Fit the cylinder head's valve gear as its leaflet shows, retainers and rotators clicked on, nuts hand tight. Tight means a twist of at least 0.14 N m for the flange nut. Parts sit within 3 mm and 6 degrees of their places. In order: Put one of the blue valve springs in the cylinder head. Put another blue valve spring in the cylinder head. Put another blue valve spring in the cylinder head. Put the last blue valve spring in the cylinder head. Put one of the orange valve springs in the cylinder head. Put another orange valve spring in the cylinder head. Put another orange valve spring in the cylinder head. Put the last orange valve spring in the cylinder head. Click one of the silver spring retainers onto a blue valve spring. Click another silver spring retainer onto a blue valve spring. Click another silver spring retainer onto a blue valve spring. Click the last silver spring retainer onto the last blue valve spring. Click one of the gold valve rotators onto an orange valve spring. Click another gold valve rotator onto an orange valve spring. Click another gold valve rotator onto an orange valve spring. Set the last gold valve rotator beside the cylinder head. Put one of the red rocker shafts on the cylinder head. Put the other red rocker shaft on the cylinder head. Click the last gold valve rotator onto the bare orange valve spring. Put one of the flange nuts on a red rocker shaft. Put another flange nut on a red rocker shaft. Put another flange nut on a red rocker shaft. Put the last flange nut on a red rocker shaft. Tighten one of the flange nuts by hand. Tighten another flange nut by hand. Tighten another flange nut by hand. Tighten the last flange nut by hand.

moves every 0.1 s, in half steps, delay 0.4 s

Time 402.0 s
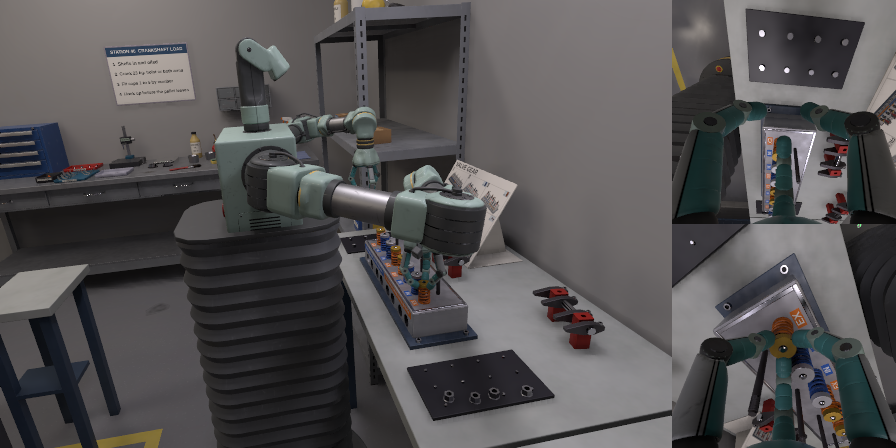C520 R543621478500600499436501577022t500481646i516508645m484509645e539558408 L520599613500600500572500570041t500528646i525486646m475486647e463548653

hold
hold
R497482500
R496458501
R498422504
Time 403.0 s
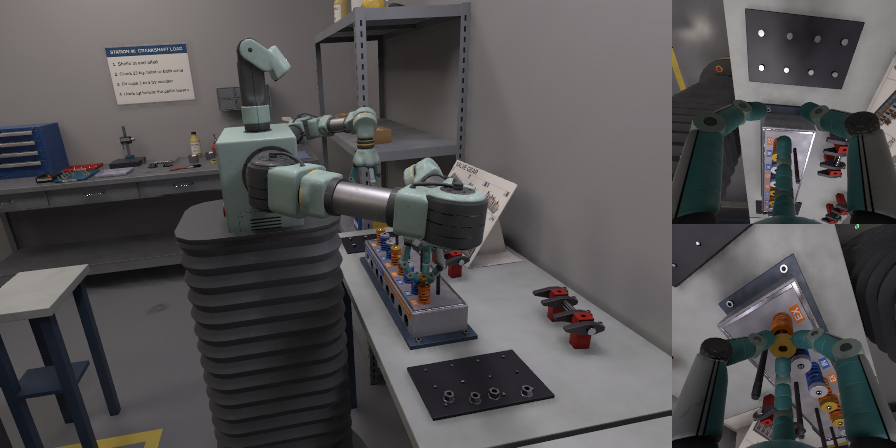C520 R543612479500600499436501577022t500481646i516509645m483509646e540551409 L521599613499600500572501570041t500528646i525486646m475486647e463548653

R551498614500498494500
R550504615500496494500t500512495i485493493m517491491
R547512615502496493500t500505498i494497498m507496497
R547518612502498493500t500499500i501500500m499500500
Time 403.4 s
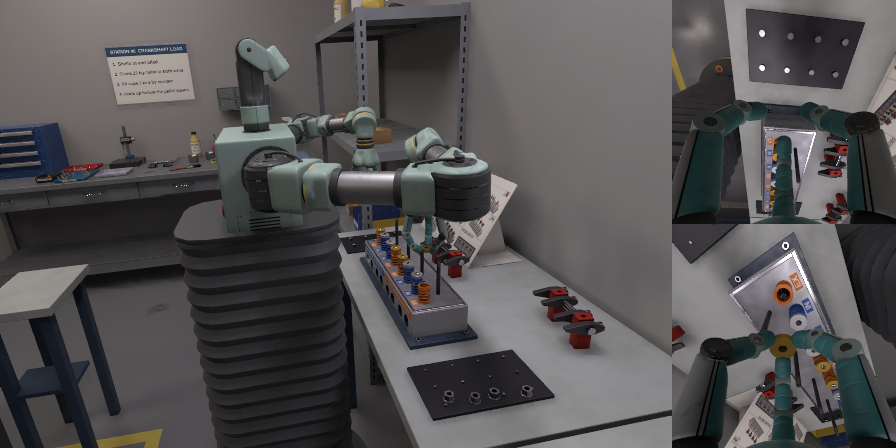C520 R548601492502600500435501576022t500481646i516509645m482509646e547545424 L520599613500600500572500570041t500528646i525486646m475486647e463548653

R546524608502498493500t500498500i501501500m498501500
R546530608502498493500t500501500i499500500m501499500
R545534606502498493500t500500499i500500499m500500499
R545534606502498493500t500499499i501501499m499500499
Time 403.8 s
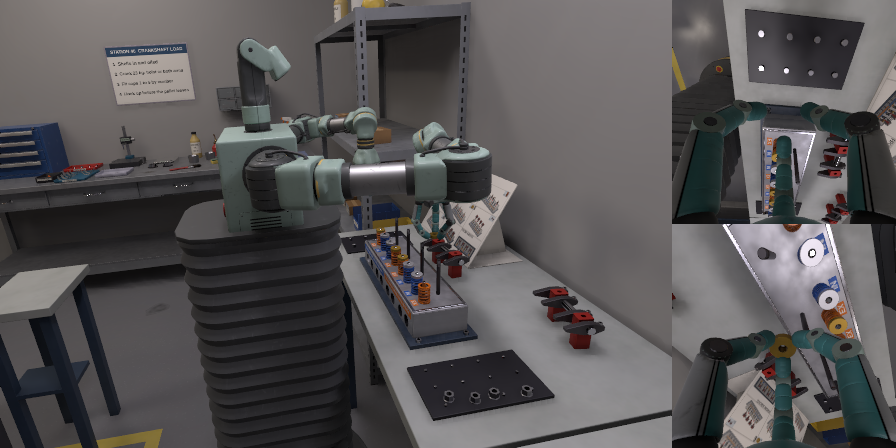C520 R557602513505600500434503575023t500480646i516509646m482509646e552546445 L520599613499600500572501570041t500528646i525486646m475486647e463548653

R543538605502496493500t500488500i511506500m490506500
R542544603503496495500t500489501i508504501m493505501
R541554599505498493500t500490501i510506501m492506501
R540558592504498492500t500487500i513508500m489508500
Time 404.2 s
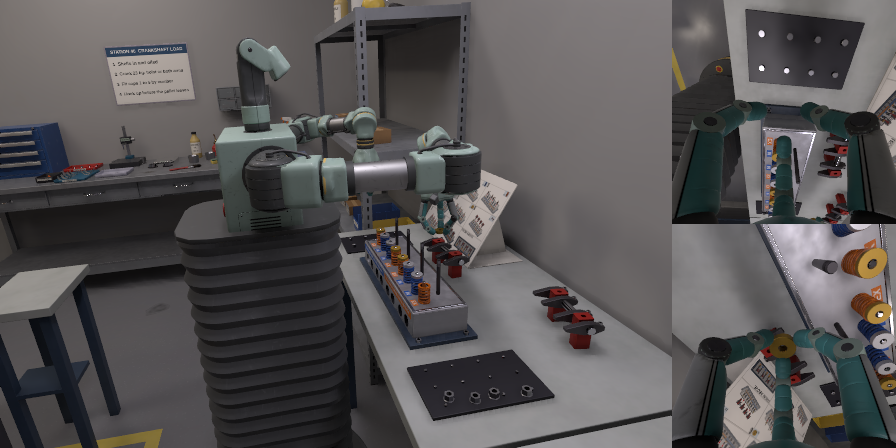C520 R566608533508600500433505574026t500479646i517510646m480510646e553549465 L520599613499600500572501570041t500528646i525486646m475486647e463548653

R532558572t500481500i518511500m483511500
R521548553t500477500i521512500m479512500
R510530528502498496500
R502514509i509505500
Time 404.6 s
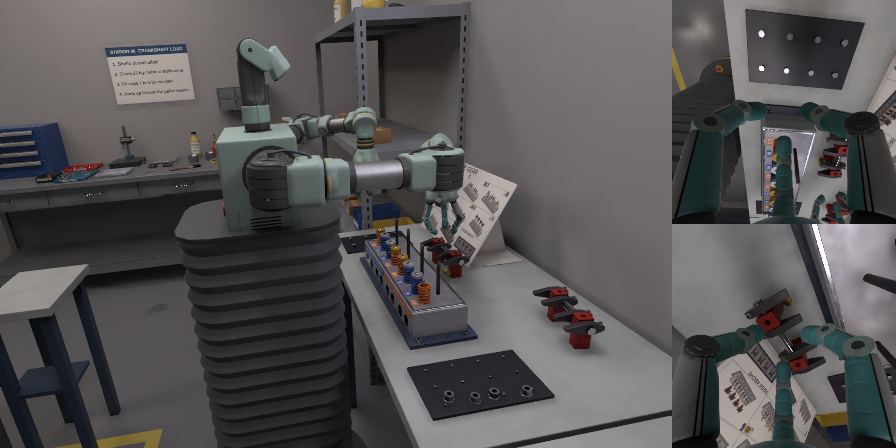C520 R574616552511599502432506573049t500467646i527516646m472516647e549555484 L520599613499600500572501570041t500528646i525486646m475486647e463548653

hold
hold
hold
hold
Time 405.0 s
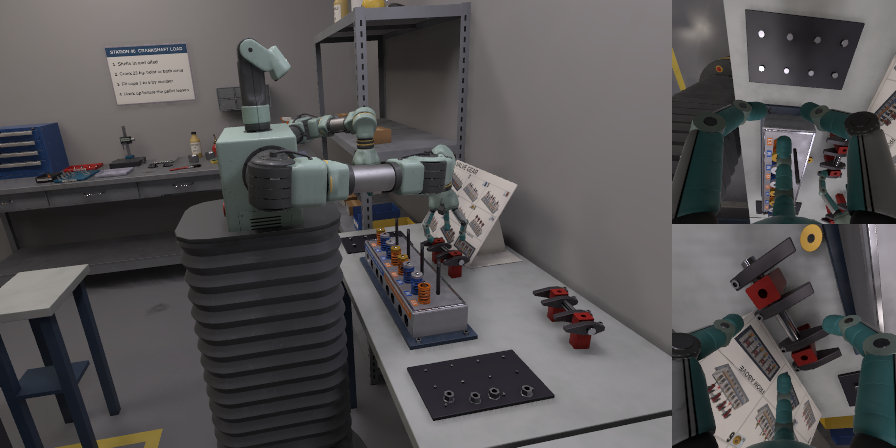C520 R578625562513599502431508572097t500443647i548528646m451528647e545559494 L520599613499600500572501570041t500528646i525486646m475486647e463548653

hold
hold
hold
hold
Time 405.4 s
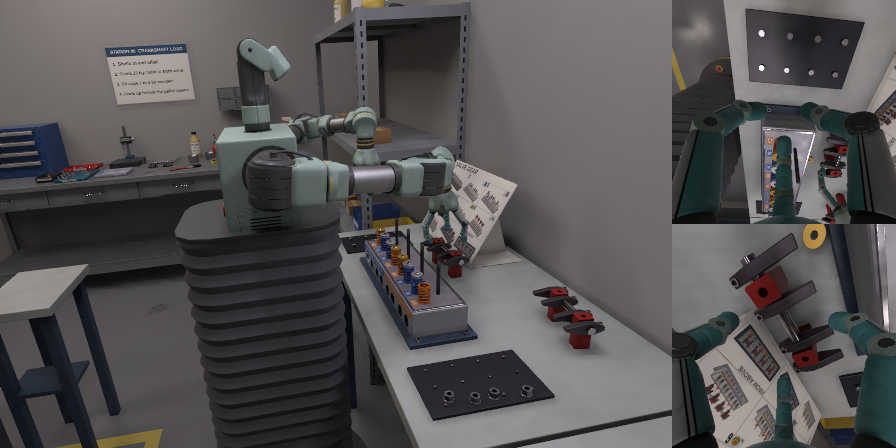C520 R578625562514599502431508572101t500441647i550529646m449529647e545559493 L520599613500600500572500570041t500528646i525486646m475486647e463548653

R498520494
R497544497
R497566497
R499566498t500506500i496498500m504498500
R499548496t500507500i495497500
